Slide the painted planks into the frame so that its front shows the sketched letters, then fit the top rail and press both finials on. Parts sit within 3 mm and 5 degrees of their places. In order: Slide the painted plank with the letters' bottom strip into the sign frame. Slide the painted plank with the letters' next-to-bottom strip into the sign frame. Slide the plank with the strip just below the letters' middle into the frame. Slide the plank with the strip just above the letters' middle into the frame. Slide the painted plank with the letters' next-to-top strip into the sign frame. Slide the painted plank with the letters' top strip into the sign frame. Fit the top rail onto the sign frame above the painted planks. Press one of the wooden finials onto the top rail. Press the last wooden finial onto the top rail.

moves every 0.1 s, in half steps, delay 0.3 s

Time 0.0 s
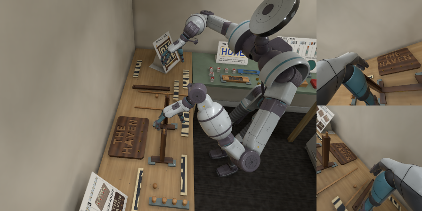C546 R533729576500600500403500476119t521487652i530630654m506630655e604699687 L522734439501600500597500524119t521514652i530370654m506370654e618754397

hold
B497503496
B490510485
B481518471
B475525460
B472528456
B473527458
B479521467
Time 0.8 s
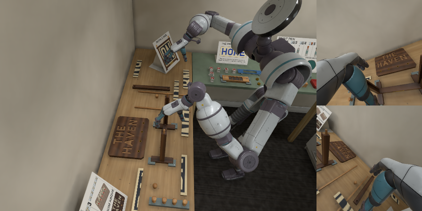C546 R548729583501600500401501485119t521487652i530630654m506630655e624699686 L524734448501600499599499515119t521514652i530370654m506370654e617754397

B488513480
hold
hold
hold
hold
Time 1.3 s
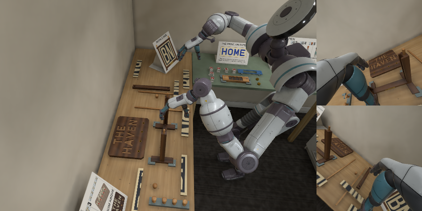C546 R563728587500600500400500493119t521486652i530630654m506630655e652699684 L528734454500600500600500507119t521514652i530370654m506370654e615754396

hold
hold
hold
hold
hold
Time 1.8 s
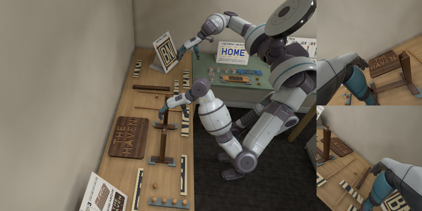C546 R562729587500600500400500493119t521486652i530630654m506630655e651699684 L527734455500600500600500507119t521514652i530370654m506370654e615754396

hold
Lm500501500
Li498500500m500515501
Li495500500m500553484
Li493500499m502569455
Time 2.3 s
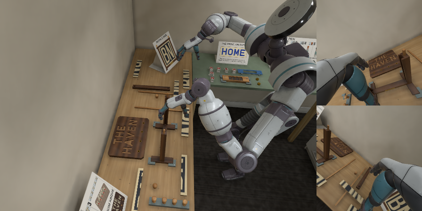C546 R562729587500600500400500493119t521486652i530630654m506630655e651699684 L527734455500600500600500507119t521514652i530370654m506370654e615754396

Li494500499m503552446
Lm502521462
hold
Lm500502492
Lm500500494
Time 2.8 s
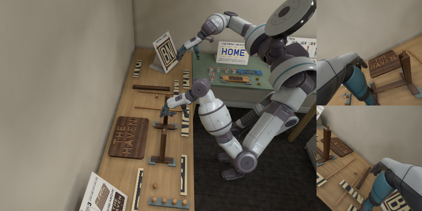C546 R562729587500600500400500493119t521486652i530630654m506630655e651699684 L527734455500600500600500507085t521514652i522371653m508445600e615754396

hold
hold
L507508493t500497501i500510502e512490475
L513518484t500494501i500514502e530482451
L525536466498502501500t500491501i500515501e557494445
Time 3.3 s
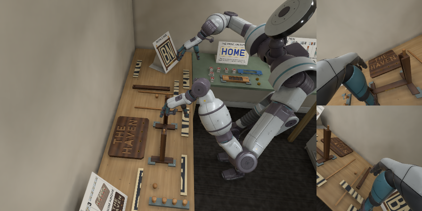C546 R562729587500600500400500493119t521486652i530630654m506630655e651699684 L527735455500600500600500507085t521514652i522371653m508445593e615754396

L535552452499504503500t500490500i500511500e582512447
L543574439498504504500t500490500i500510500e609522443
L546584433499504506500t500490500i500510496e627518441
L544590429498504504500t500489500i501511490
L540592427498506504500t500490499i502510485
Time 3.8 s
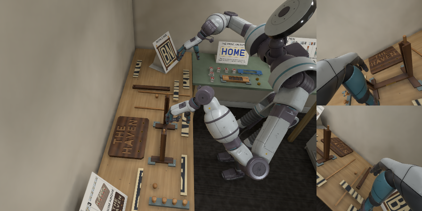C546 R562729587500600500400500493119t521486652i530630654m506630655e651699684 L535748443498600498600502504060t522499653i522393654m508445593e632754383

L533594424498508504500t500490494i501504492
L528594423498508501500t501489487i501503493
L520594422502506499500t502490486i499500500
L511592420503506498500t501490498i501508495m500500499
L505592417502508496500t499503503i500501498m501500500
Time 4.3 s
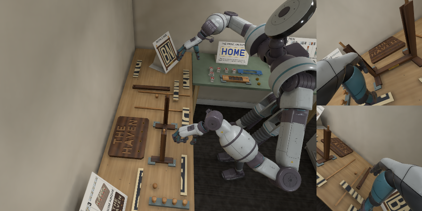C546 R562729587500600500400500493119t521486652i530630654m506630655e651699684 L544773423496600496600504498035t523481644i524406639m508446593e665754369

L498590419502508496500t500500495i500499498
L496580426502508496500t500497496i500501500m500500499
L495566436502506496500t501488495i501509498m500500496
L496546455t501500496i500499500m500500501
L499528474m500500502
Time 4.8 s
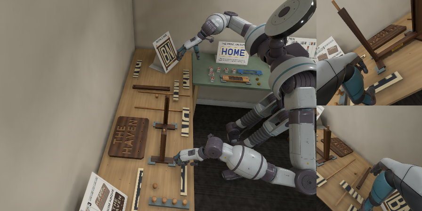C546 R562729587500600500400500493119t521486652i530630654m506630655e651699684 L545794404499600499600501491030t523477639i524408637m509445592e679749364

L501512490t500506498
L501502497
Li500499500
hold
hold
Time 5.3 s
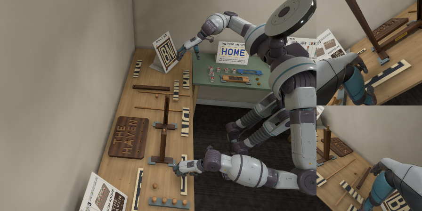C546 R562729587500600500400500493119t521486652i530630654m506630655e651699684 L545801397500600500599500490030t524477635i524407637m509445593e681748364

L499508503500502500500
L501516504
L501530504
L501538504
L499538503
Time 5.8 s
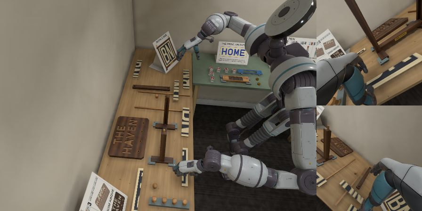C546 R562729587500600500400500493119t521486652i530630654m506630655e651699684 L545804398500600500599500489030t524477635i524407637m509445593e681749364

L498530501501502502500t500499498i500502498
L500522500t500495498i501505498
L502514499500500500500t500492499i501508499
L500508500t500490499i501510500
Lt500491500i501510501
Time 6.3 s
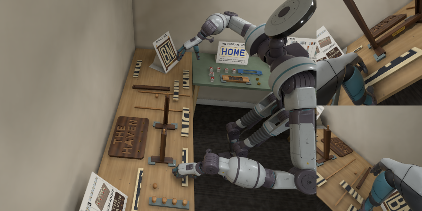C546 R562729587500600500400500493119t521486652i530630654m506630655e651699684 L545812398500600500599500488026t524474633i525410635m509445593e681752366

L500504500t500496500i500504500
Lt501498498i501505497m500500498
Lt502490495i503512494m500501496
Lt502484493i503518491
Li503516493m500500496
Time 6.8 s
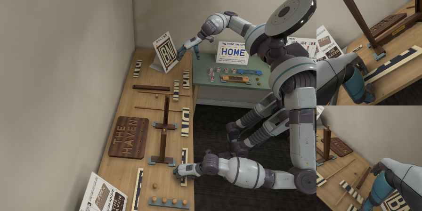C546 R562729587500600500400500493119t521486652i530630654m506630655e651699684 L545812398500600500599500488017t524469633i526417635m509445592e681752367

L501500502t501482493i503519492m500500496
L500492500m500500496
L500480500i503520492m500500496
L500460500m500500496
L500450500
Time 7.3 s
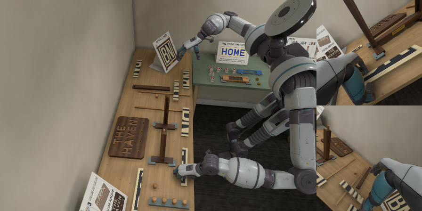C546 R562729587500600500400500493119t521486652i530630654m506630655e651699684 L545812399500600500599500488016t525467633i526417635m509446586e681752367

L500456500m500500497
L500470500
L500484500m500499498
hold
L500500500
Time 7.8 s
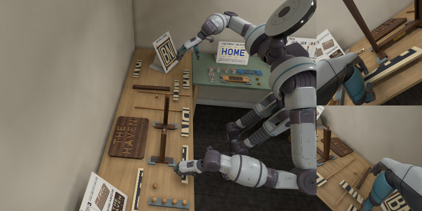C546 R562729587500600500400500493119t521486652i530630654m506630655e651699684 L545802398500600500599500488016t524467633i526417635m509446580e681748364

hold
hold
R495498489t500503501i500497501m500497500 L500490500503502505500
R489494473t500506501i500493501m500493500 L499478498508502512500
R483492456500502500500t500509501i500490501m500490500 L501470497512504518500
R478488445t500510500i500490500m500489500 L499464498517508525500
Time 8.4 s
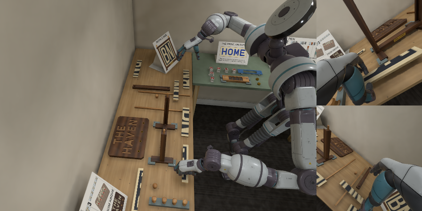C546 R562728586500600500400500493119t521488652i530628654m506628654e650702683 L545800398497600501599503487016t524467633i526417635m509445579e681748363

R474486436t500510500i500491500m500490500 L498460497519510528500
R467480419499502498500t500511500i500491500m500490500 L497452499521514532500
R461476403t500511500i500490500m500489500 L496446505522516536500
R458474391501502497500t500511500i500490500m500489500 L497444509521516539500
R455472383501504497500t500511500i500490500m500489500 L496442512519514538500
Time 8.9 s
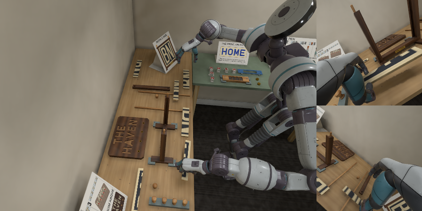C546 R555724569501600498400501495086t521505653i530611655m506612654e624723668 L543788400474595518594529481016t524467633i526417635m509445579e691743361

R456470380499506498500t500511500i500490500m500489500 L500438517515512540500
R458470381t500510500i500489500m500489500e386476389 L501434523514510542500
R461470381500504500500t500509500i500489500m500489500e400442408 L502422532511506545500
R461470381498506501500t500509500i500489500m500490500e410426416 L504406541509502552500
R462472379498506501500t500509500i500494500m500495500e419416419 L501400545508494555500
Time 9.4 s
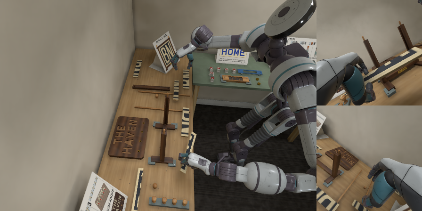C546 R544718540503600498400503498055t521520653i530596655m506595655e588727636 L542773404449579533577559477016t524467633i526417635m509445579e700747365

R462474379498504501500t500508500i500495500m500495500e428396428 L495400547508488555500
R461472381499504503500t500504499i500494499m500497499e436374434 L486398548509484552500
R463476385499506503500t500499500i500498500m500499500e448368434 L479406551509480549500e452606651
R463474385497506502500t500501500m500499500e458364427 L468408556511480548500e430592653
R462476386497504502500t501508499i500495499m500497500e469364422 L457414558510480544500e414576645
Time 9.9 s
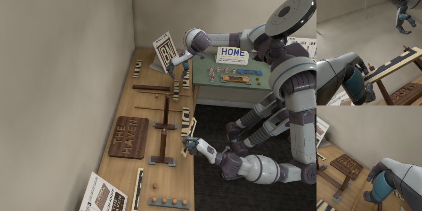C546 R533709505502600500400502504031t521532653i530582655m506584654e566701614 L539743417414541531538591486016t524467633i526417635m509445579e701778396

R460478387498504501500t500501500i500501500m500499500e475392409 L443424562511482538500e396562647
R457478387499506503500t500499500i500501500e479438394 L433436565511484534500e387546644
R459482390e483472393 L427450564509488528500e394526625
R462488400497502502500i500501500e492464406 L430464561506492520500e405512610
R471490421497502502500e499454431 L446478549505496514500e424504592
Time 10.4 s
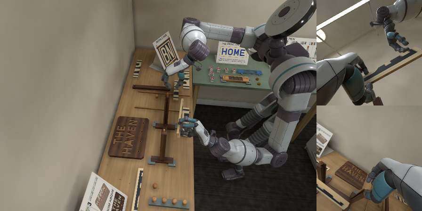C546 R524704478501600501400501509028t522534653i530582655m506583654e557671588 L526722431402508518507600498016t524467633i526417635m509445579e678796433

R483492449e500468454 L465488533503498508500e452500561
R490494475 L481494518e475498527
R494498492 Le492500506
R497500499498500501500 L498500501500500500500
hold
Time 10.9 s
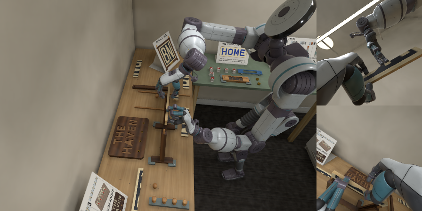C546 R517701459501600501401500510030t522533653i530583655m506583654e556662570 L513716442401495514496600502016t524467633i526417635m509445579e661797454

hold
hold
R502512499
R502524496t500501500i500498500m500499500
R501540494t500504500i500495500m500495500
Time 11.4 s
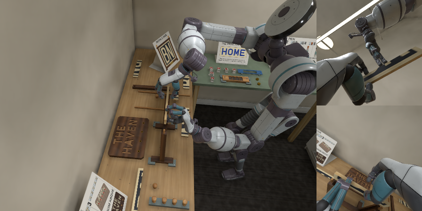C546 R516701459500600500401500510030t522533653i530583655m506583654e556663571 L513716442401495514496600502016t524467633i526417635m509445579e660797454

R501548494501500502500
R501544497t500504500i500495500m500495500
R499530498t500503500i500495500m500495500
R500516500t500503500i500495500m500495500
Rt500503500i500495500m500495500
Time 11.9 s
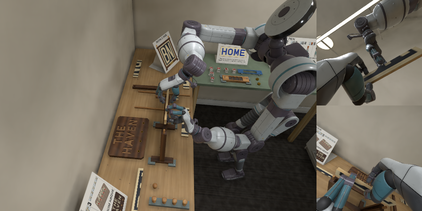C546 R517711458499600501401499510021t522537653i530578655m506578654e555668570 L512716442401496514496600502016t524467633i526417635m509445579e660797454

Rt499503500i500495500m500495500
Rt499503500i500494500m500495500
Rt500504500i500498500m500495500
Rt500502500i500497499m500499500
Rt501509497i500494497m500498498 L500500500t502482494i504520490m500499499
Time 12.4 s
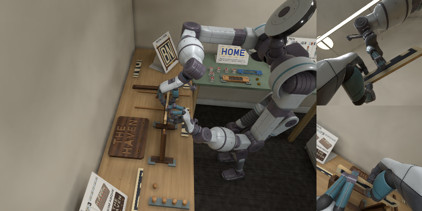C546 R517713458499600501401499510010t521540653i530571655m506571655e555670570 L513716442401495514496600502016t524467633i526417635m509445579e660797454

Rt501515495i500490496m500496497
Rt502515495i500489496m500495497 Lt501487496i503516493
Rt502515495i499489496m500494497 Lt500495498i500506498m500501500
Rm501494498 L502500499t499500500i499500500m500501501
Lt500501500i500499500
L503500501
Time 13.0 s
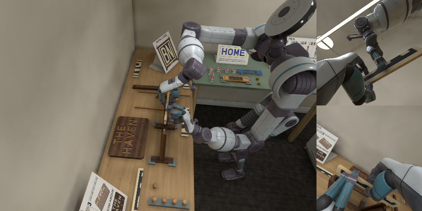C546 R517713458499600501401499510007t522542653i530570654m505570654e555670570 L513716442401495515496600502017t524468633i526417635m509444579e660797454

L512500499t500502499i500500499
L524502496t500504500i500498499e524502489
L533502492497504499500t500508500i499493499m500501504
L537504487493508497500t500505500i499493500m500500507
R500506500 L525506476487516492500m500501509e531490402
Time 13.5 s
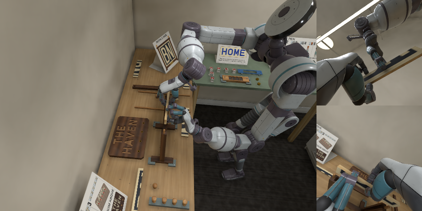C546 R517713458499600501401499510007t521542653i529569654m506569655e555670570 L515716441401496514496600502020t524470633i525415635m509445579e663798453

R500514500 L511510466482526483500i500499500m500500508e518474362
R498526501 L498510458480530477500m500500506e507458339
R497536502e499512503 L494508456479532473500e497446342
R498544504e499516506 L491502455480532470500e486436350
R498544504 L490496453481532465500m500500501e473426364
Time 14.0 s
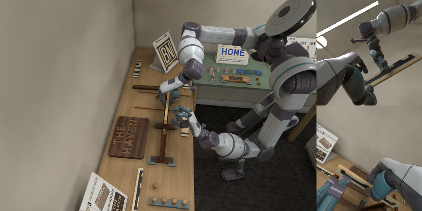C546 R517715458499600501401499510007t521542653i529569654m506569655e555671571 L521718436404506528504600491028t524476633i525408635m509446590e670793425

R499542506 L486496451481530457500e462420376
R498528504 L483490449483526453500e458404374
R498516501 L479486451484520451500e460384365
R500506500 L476482454481514450500
L472480459478508450500
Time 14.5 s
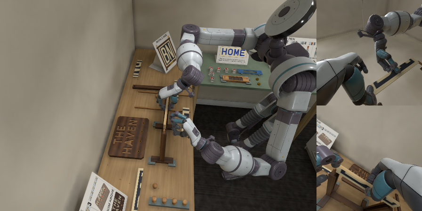C546 R516726459499600501401499510007t521542653i529569654m506569655e555676572 L519720425423541549529591470028t524476633i525408635m509446593e662773390

L468478466476500451500e443370415
L462478475475494452500e427402455
L457478483471490457500e405432492
L454482492468488459500e390450516
L453484498464486461500e383458533
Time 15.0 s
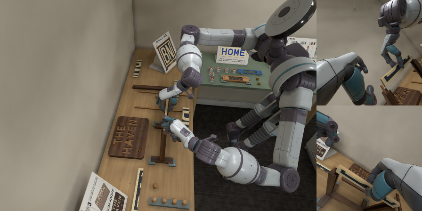C546 R516727459499600501401499510007t521542653i529569654m506569655e555676572 L512717413455578543563562452028t524476633i525408635m509446593e647741365

L457488505463486462500e388452537
L466490511464490464500e402440530
L481492511470494470500
L493496507479498480500
L499498506489502488500
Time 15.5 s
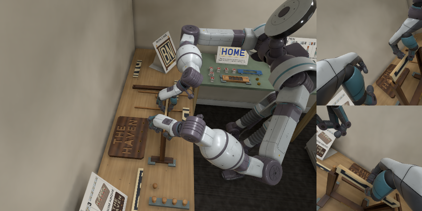C546 R516727459499600501401499510007t521542653i529569654m506569655e555676572 L502714410489599510585514449028t524476633i525408635m509446593e619727372

L501500502
hold
hold
hold
R500504500501498502500
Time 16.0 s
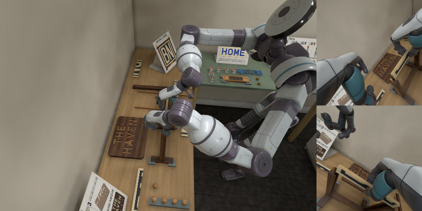C546 R516727459499600501401499510007t521542653i529569654m506569655e555676572 L501714410500600500586500448028t524476633i525408635m509446593e612722374

R499510498502496503500
R499520498
R499530498
R500542500
R500552500
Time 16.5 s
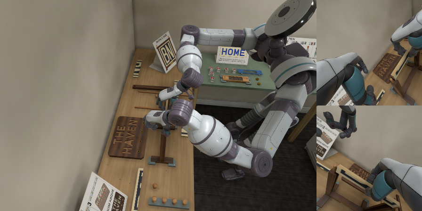C546 R516730459498600502400498509007t521542653i529569654m506569655e555677572 L501714410500600500586500448028t524476633i525408635m509446593e612722374

R500572500e501534502
R500588500e502542499
R500600500e503550501
R500602500e504554499
R500602500e506554498
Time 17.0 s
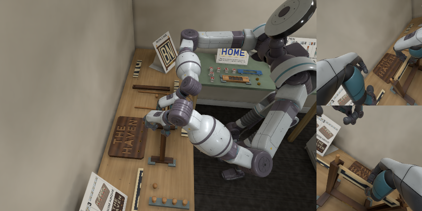C546 R516748459498600502400498509007t521542653i529569654m506569655e555686571 L501714410500600500586500448028t524476633i525408635m509446593e612722374

R501602502e507554496
R501602502e508556494
R502600499e510554493
R500592500e510548493
R500580500e510542493
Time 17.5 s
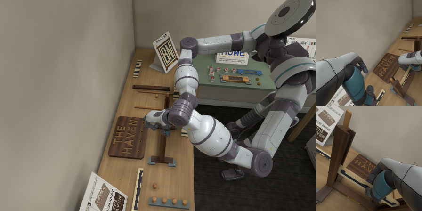C546 R516773459498600502400498509007t522542653i529569654m506569655e556700570 L501714410500600500586500448028t524476633i525408635m509446593e612722374

R500558500e508532494
R502540499e505522497
R501526502
R501518502
R500508500
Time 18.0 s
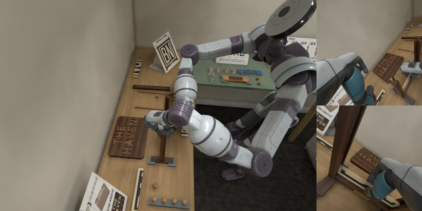C546 R516793459498600502400498509007t522542653i529569654m506569655e559710568 L501714410500600500586500448028t524476633i525408635m509446593e612722374

hold
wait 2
Rt501508498i500495498m500497498
Rt501500500i500499500m500499500
R500500500t500499500i500501500m500501500
hold
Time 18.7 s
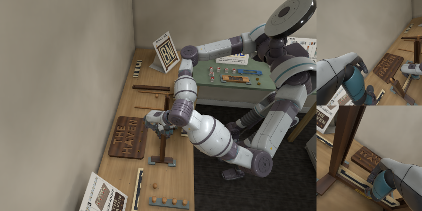C546 R516794459498600501400498509009t522541653i529570655m506570655e559712568 L501714410500600500586500448028t524476633i525408635m509446593e612722374

R500490500t500499500i500501500m500501500
R500476500i500501500m500501500
R500454500t500495500i500505500m500506500e494474506
R500442500t500491500i500511500m500511500e492466506
R500448500m500511500e493470504
R502468499t500496500i500507500e497482502
R499484498t500500501
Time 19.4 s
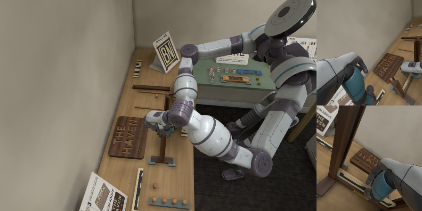C546 R516786459497600501400497509021t521535653i529576655m506577655e558707569 L501714410500600500586500448028t524476633i525408635m509446593e612722374

Rt500501500
hold
Rt500501500
hold
Rt500495502i500507502m500495497
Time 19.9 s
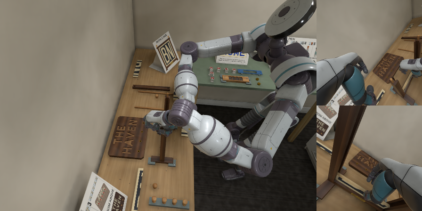C546 R516781459498600502400498509030t521533653i529583655m506584655e557705569 L501714410500600500586500448028t524476633i525408635m509446593e612722374

Rt499481503i497522503m500480483
Rt500467501i494534501m501474463
Rt501464498i493533497m502479451
Rt501472496i495523495m502491460
Rm501497481
Rm501499493
Rm500501496
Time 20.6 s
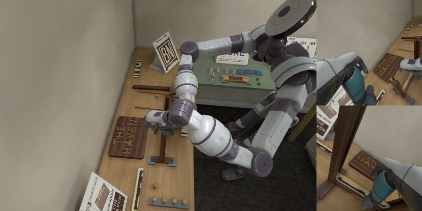C546 R516781459498600502400498509077t522492654i522625654m508554602e557705569 L501714410500600500586500448028t524476633i525408635m509446593e612722374

Rm500501497
Lt500502504i500496506m500500505
Lt500512515i500484516m499496525
Lt500526519i502471518m497469550
Lt499533513i504473511m497441551
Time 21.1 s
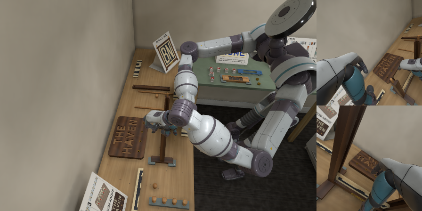C546 R516781459498600502400498509085t522486652i522629653m508554593e557705569 L501714410500600500586500448028t524476633i525408635m509446593e612722374

Lt498525504i505481502m499432532
Lt498512499m500461512
Li502497499m500479501
Lt499501500m500492499
hold
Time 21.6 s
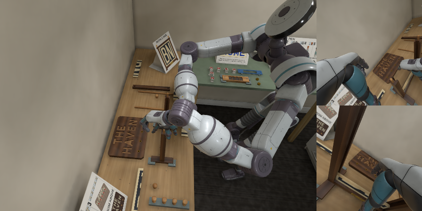C546 R516781459498600502400498509085t522486652i522629653m508554593e557705569 L501714410500600500586500448118t522513652i529371654m506378655e612722374

hold
R512496507t500507502i500498501 Lt500498501i500501500m500502500
R529494514500498500500t500511502i500495502 Lt500495501i500504500m500506500
R552496527497494499500t500513501i500492501 Lt500492501i500506500m500509500
R575502543494492499500t500512500i500490501e504504563 Lt500491501i500505499m500510500
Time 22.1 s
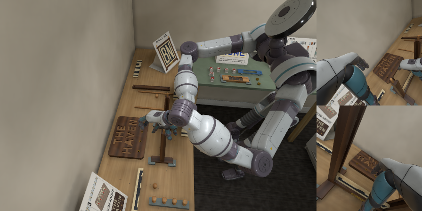C546 R517781459498600502400498509083t522488652i522628653m508554593e557705570 L501714410500600500586500448119t521513652i530375655m506370654e612722374

R590514562494490499500t500509500i500491500e509506581 Lt500490500m500510500
R596526575496488498500t500509500i500493499e516514588 Lt500490500i500505499m500511500
R592534583t500509499i500493499e520520588 Lt500489500i500507499m500511500
R586542592502500496500t500509494i500492500e523522581 Lt500489500i500510500m500511500
R572544599507508496500i499491495e524522571 Lt500489500i500510500m500510500
